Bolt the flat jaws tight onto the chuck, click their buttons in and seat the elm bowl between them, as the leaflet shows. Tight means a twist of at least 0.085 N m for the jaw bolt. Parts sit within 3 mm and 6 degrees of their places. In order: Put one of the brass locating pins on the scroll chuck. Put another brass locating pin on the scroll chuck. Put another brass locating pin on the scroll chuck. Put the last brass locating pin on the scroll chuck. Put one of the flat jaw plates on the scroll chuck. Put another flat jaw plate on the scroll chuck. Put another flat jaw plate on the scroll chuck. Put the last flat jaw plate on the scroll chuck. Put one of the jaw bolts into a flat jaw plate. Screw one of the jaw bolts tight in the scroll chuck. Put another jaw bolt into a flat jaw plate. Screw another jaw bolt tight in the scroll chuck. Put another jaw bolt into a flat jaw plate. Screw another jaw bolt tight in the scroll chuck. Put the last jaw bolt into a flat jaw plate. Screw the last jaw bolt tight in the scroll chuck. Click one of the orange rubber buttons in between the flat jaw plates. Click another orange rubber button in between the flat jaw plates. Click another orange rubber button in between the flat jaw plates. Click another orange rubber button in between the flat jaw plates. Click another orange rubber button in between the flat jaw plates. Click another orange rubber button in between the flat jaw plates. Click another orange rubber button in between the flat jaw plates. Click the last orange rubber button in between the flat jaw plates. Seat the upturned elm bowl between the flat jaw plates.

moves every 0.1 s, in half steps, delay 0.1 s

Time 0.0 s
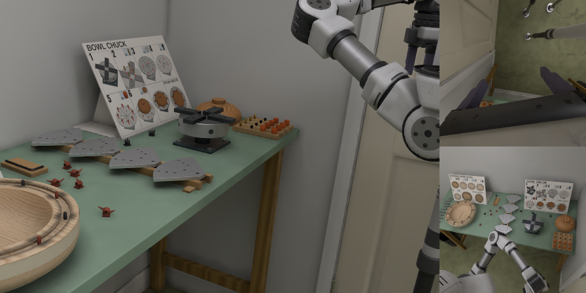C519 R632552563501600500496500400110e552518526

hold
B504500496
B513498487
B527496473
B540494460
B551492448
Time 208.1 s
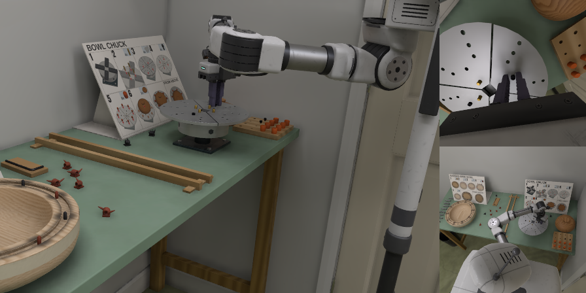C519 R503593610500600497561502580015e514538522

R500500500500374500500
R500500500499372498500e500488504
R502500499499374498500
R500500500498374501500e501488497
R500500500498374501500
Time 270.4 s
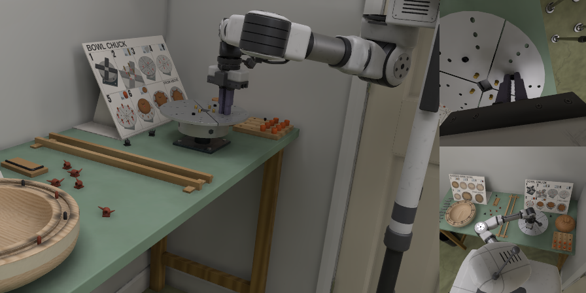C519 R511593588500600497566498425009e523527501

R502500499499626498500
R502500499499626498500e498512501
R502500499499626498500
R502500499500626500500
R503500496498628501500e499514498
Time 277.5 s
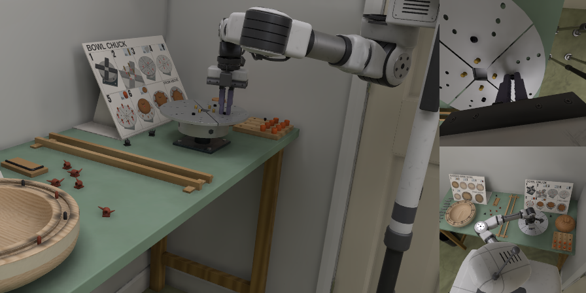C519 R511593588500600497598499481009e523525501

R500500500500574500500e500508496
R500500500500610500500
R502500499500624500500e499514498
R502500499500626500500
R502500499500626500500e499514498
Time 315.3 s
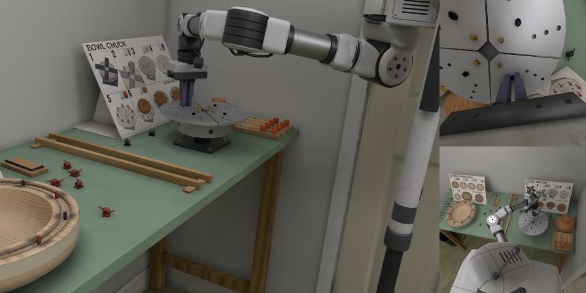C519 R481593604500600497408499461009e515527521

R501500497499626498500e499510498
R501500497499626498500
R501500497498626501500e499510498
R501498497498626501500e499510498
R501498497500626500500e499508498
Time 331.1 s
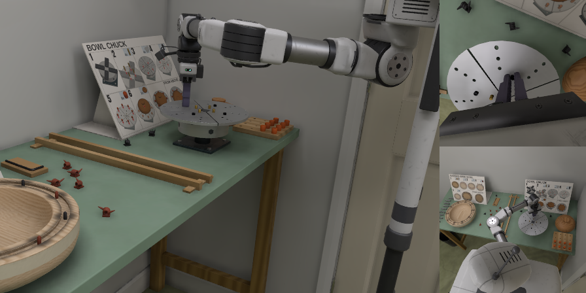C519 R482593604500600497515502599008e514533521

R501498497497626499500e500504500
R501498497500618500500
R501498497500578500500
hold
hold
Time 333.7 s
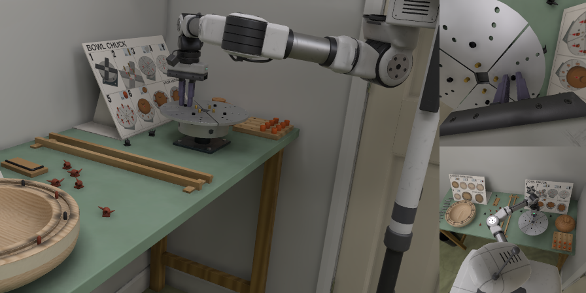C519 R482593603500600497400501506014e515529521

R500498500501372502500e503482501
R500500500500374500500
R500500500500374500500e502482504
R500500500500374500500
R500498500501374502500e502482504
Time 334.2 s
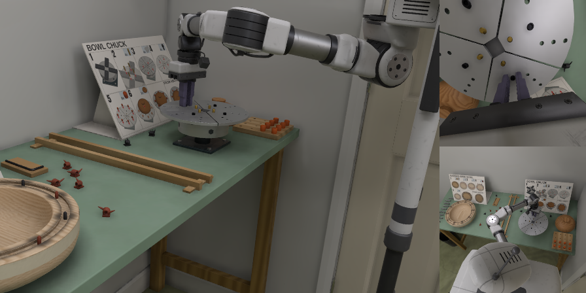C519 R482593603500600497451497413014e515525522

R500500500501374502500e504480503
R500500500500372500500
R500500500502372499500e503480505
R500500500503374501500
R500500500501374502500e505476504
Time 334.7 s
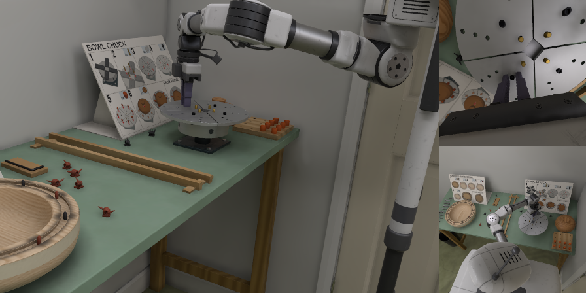C519 R482593603501600497557497418014e516520523

R500500500500374500500
R500500500500374500500e505474509
R500500500501400502500
R501500502501448502500
hold
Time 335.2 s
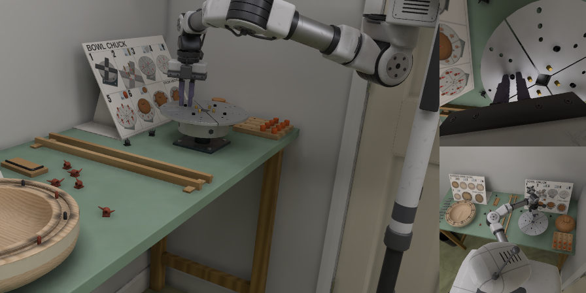C519 R482593603500600497600500503014e517515524

hold
R500500500500500500500
hold
hold
R499500498500500500485
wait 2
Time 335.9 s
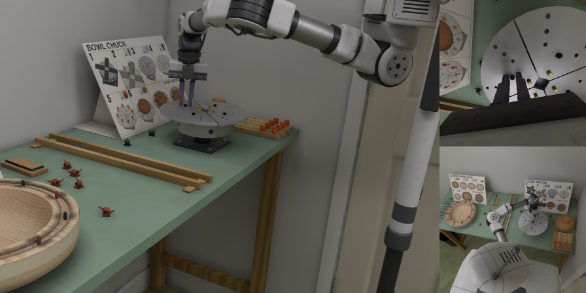C519 R481593603500600497600500505010e517515524

hold
hold
hold
R501500502499528498500
R501500502499574498500e497512499
R501500502499610498500
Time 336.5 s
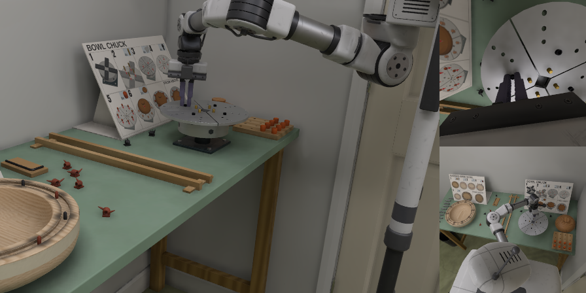C519 R481593603500600497598499483009e516517524

R501500502500624500500e496522493
R503498501499626498500
R503498501499628498500e497518495
R502498499501628497500
R502498499501626497500e497518495
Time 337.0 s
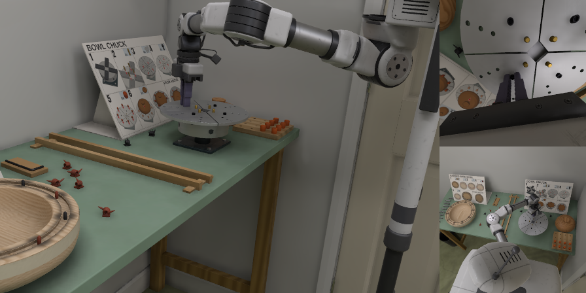C519 R481593603500600497528497404009e515522522

R504498498499626498500
R504498498497626499500e497514499
R504498498497626499500
R504498498499626498500e497516499
R503498496499626498500e499510498
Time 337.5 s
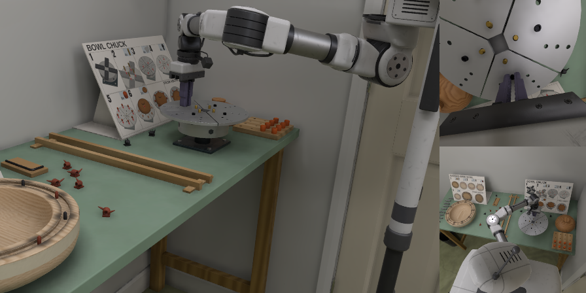C519 R481593604500600497426498433009e515527522

R503498496499626498500
R501498497499626498500e499510498
R500500500499628498500
R500500500500628500500e498510501
R502500499500628500500
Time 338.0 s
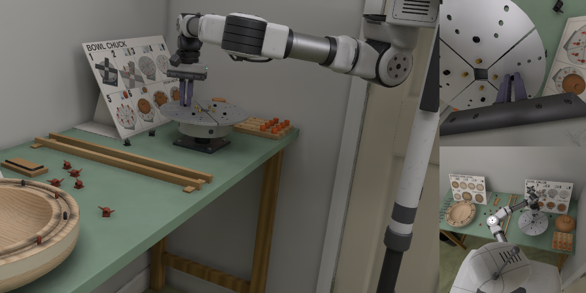C519 R481592603501600497407502537008e514530521

R502500499500628500500e499510498
R503500501499628498500
R504502498499626498500e498510501
R504502498500626500500
R501502497500626500500e501504497
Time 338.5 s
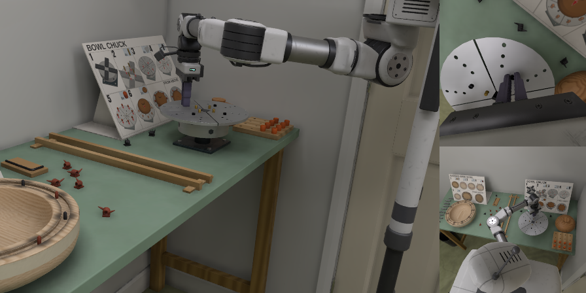C519 R482592604500600497492503600009e514533521

R501502497499628498500
R499502498497628499500e500504500
R499502498497626499500
R499502498500600500500
R499502498500552500500
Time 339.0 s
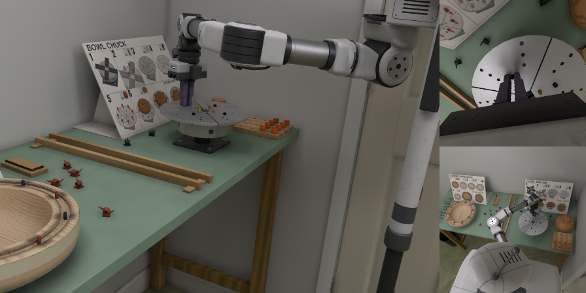C519 R482592603500600497583501556009e514535521

R500502500500516500500
hold
hold
R500502500500500500514
hold
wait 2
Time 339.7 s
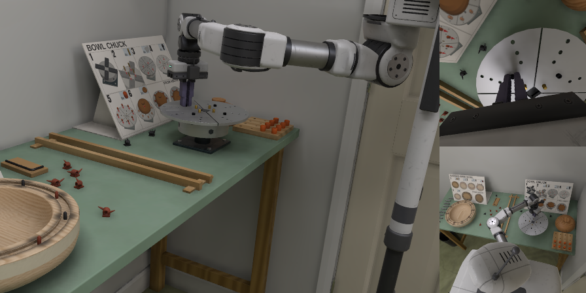C519 R482593603500600497587501550018e514535521

hold
hold
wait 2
R504482503500500500508e501482502
R514466504500496500500
R540466515500486500500
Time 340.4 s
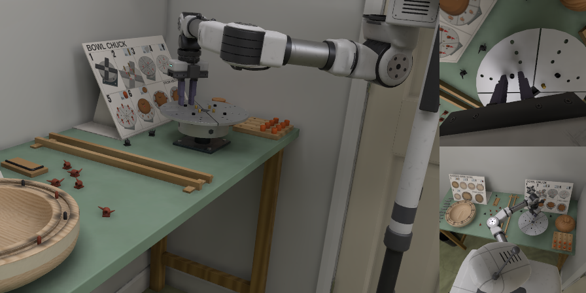C519 R483589604500600497586501550022e514533521

R567480528500474500500
R586490538501458497500e498490513
R594496540501446497500e497486520
R600498542501438497500e496488522
R602500543500436500500e495486530
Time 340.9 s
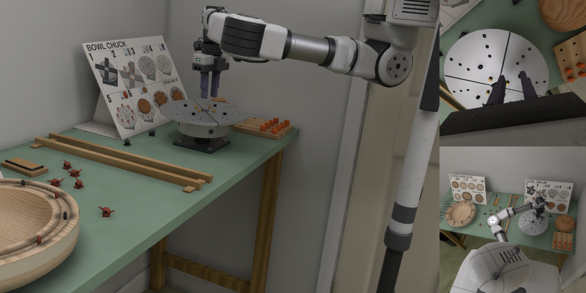C519 R503587612501600497561502579030e514529524

R600500542499436498500e495486537
R601502541499436498500e495482541
R600504542501434497500e495486546
R600510542501436497500e496488552
R596524539499436498500
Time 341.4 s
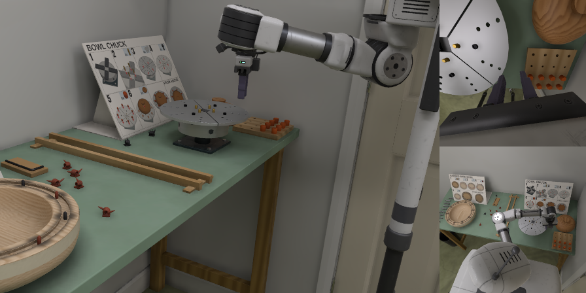C519 R529588623501600498509502600030e512526536

R587538535499438498500
R567556528499448498500
R546570518499462498500e496526539
R524568510499478498500e496526522
R509554504e498526513
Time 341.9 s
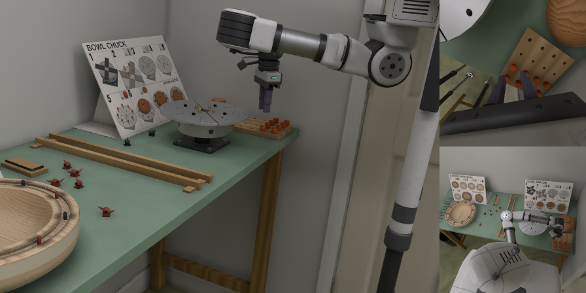C519 R544602630501600497470503595030e511530548

R503532501e498516501
hold
hold
hold
R498510501
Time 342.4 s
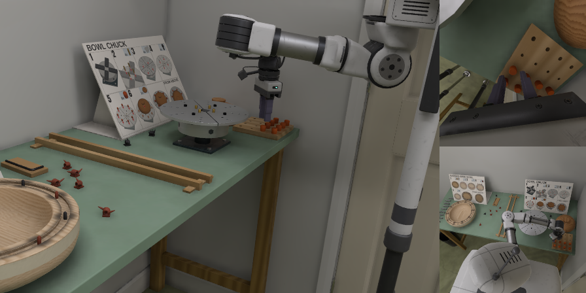C519 R544606630501600498469503595030e511532548

R498518501
R500524500
R499524498
R500526500
R500524500
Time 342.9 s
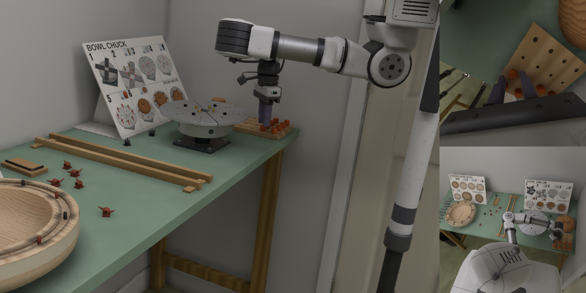C519 R544611630501600498469503595030e511535549

R500514500
hold
hold
R500500500500500500469
hold
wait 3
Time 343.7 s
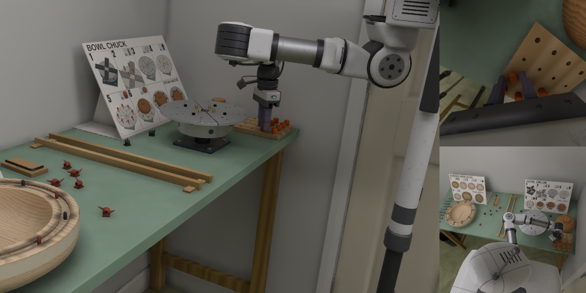C519 R544613630501600497469503595023e511536549

hold
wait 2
R500484500
R500466500
R496442500e502464490
R490424498e503456489
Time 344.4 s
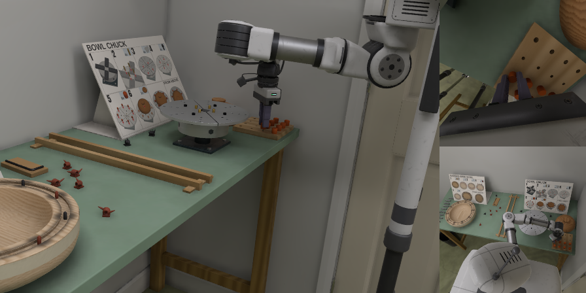C519 R544609630501600498469503595018e511533548

R477408494e505452479
R460404490e506454469
R435416485e506464460
R415436482500500500500e506476456
R397462478e504492457
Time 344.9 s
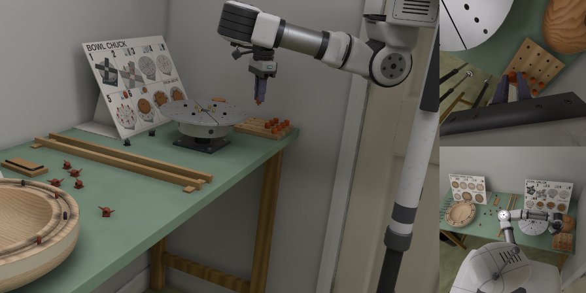C519 R534587627502600498469503595018e513523540

R389484475e502502462
R385496476e501508468
R385500476499500503500e501506477
R387502475e500508484
R389502475e500508491
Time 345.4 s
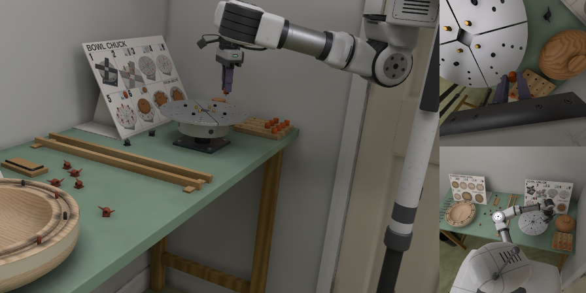C519 R506583621502600497469503595018e513524532

R389504475e499512494
R397506478e498512501
R423516483
R451524490499500503500
R478520496
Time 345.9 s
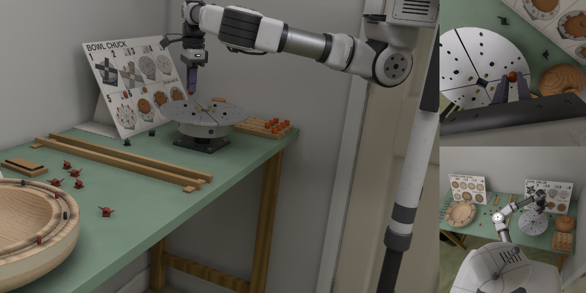C519 R482585615503600498469503595018e512528533

hold
hold
hold
hold
R500506500
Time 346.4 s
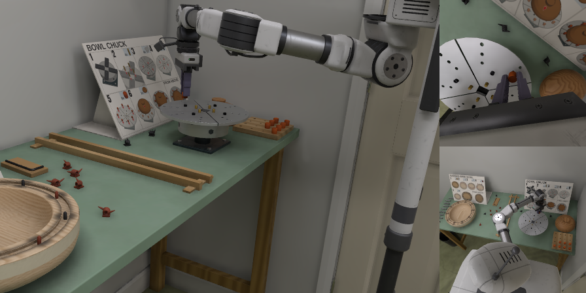C519 R480587615502600497469503595018e512528533

R501510502
R501512502
R501510502
R502510499
R502508499
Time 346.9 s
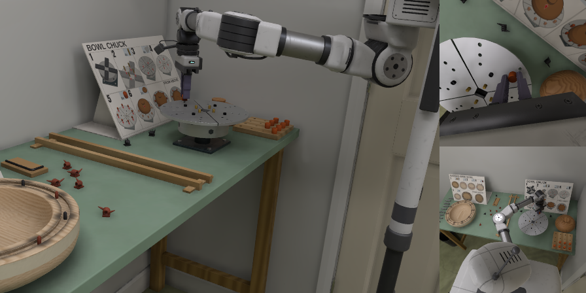C519 R480590615502600497469503595018e512530533

hold
hold
R500502500
hold
hold
R500504500
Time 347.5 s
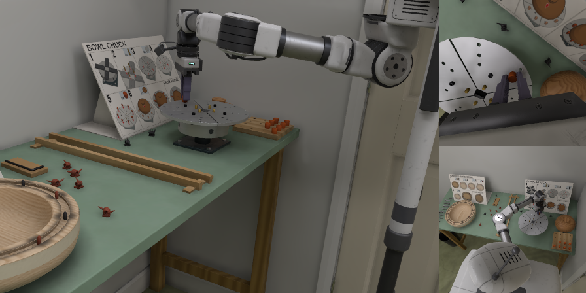C519 R480590615502600497469503595018e512530533

R500508500
R500510500
R500512500
hold
hold
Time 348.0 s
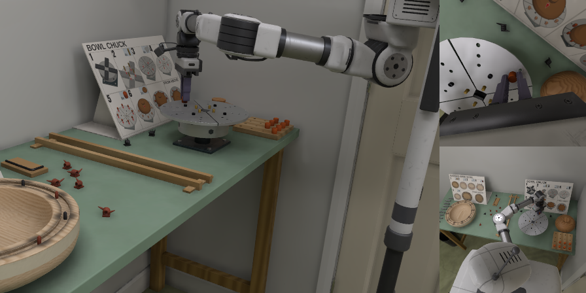C519 R480591615501600498469503595018e512531533

R502504499
R502496499
hold
R502494499
hold
hold
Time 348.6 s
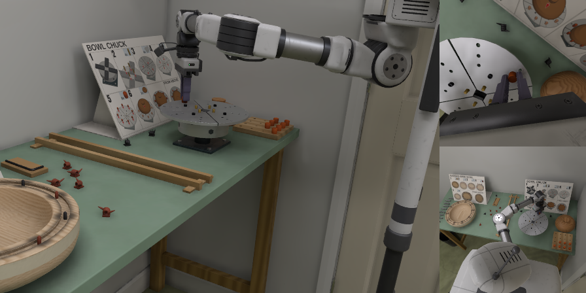C519 R480591615501600497469503595018e512531533

R502494499500500500514
R502494499500500500512
hold
hold
hold
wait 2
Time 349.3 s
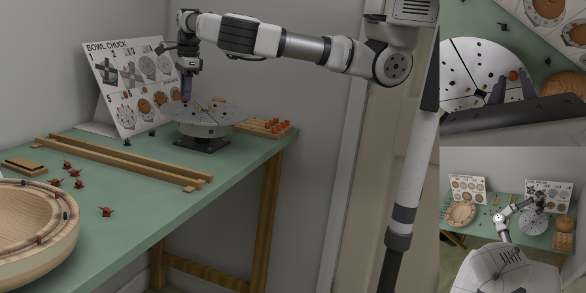C519 R480590615501600497469503595030e512530533

hold
R504482500
R517466502
R551468507
R585482511
R606492516502500499500
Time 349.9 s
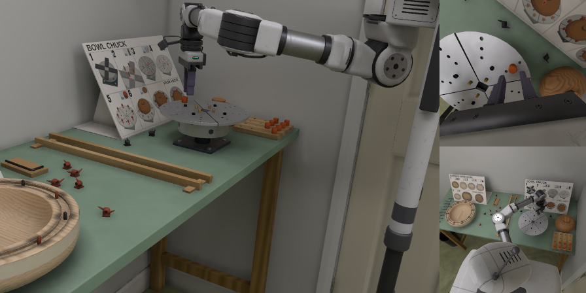C519 R487585616501600497469503595030e513528531

R613496516e505490493
R615500515e504488500
R614500514499500498500e502490508
R615498515e500488516
R615500515e499488523
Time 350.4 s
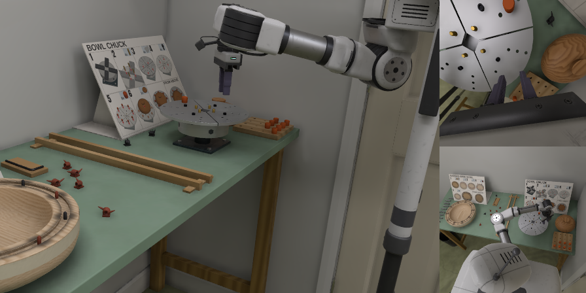C519 R515584620501600498469502595030e513525532

R615504515e498492530
R614512514e498496538
R610530514e495504541
R598548513501500497500e495516550
R575570509e495528546
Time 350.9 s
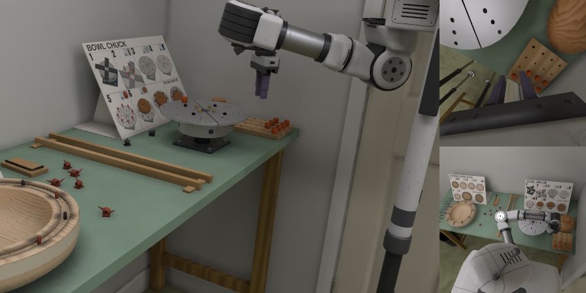C519 R543589624500600498469502595030e512525542

R551584507e495538537
R527580504499500498500e494538523
R510560502e497532515
R500532500e498518505
Re500506500
